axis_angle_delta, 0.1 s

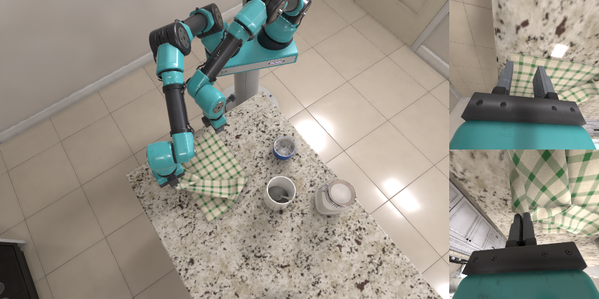R 775 -455 97, 19 -5 -98, -38 91 -12, 3. L 567 -257 79, 0 1 -100, 92 39 0, 39. Camera 1076 -259 1072, -37 2 -93, 18 98 -6

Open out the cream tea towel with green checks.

right position: 0.0 0.0 0.0; gripper: 0.4
left position: 1.6 -1.6 -1.8; rotation: -0.59 -0.80 -0.05 0.3
